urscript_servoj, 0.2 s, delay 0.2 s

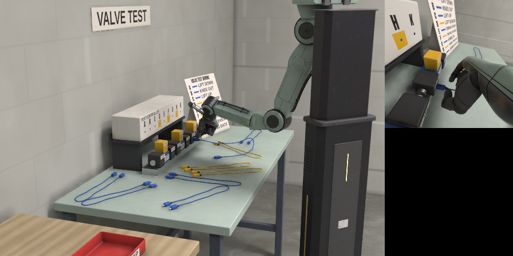R joints -33 14 87 -35 -74 94, 652 240 71, 34 28 -90, 64 -77 0, 14, tips 21 34 128, 23 80 131, 8 54 82, -13 51 73. Torso joints 733. Base. Camera -1643 1251 748, 89 -38 -24, -39 -92 -1
servoj([-0.5717, 0.2462, 1.5116, -0.6162, -1.2833, 1.6352])
rq_move(225)
set_thumb([0.021, 0.034, 0.128])
set_index([0.023, 0.080, 0.131])
set_middle([0.008, 0.054, 0.082])
set_ring([-0.013, 0.051, 0.073])
set_torso([0.733])
set_base([0.000, 0.000, 0.0000])

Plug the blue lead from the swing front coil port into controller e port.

servoj([-0.5709, 0.2184, 1.5766, -0.6098, -1.3155, 1.6104])
rq_move(230)
set_thumb([0.022, 0.034, 0.128])
set_index([0.023, 0.078, 0.131])
set_middle([0.008, 0.053, 0.089])
set_ring([-0.013, 0.048, 0.079])
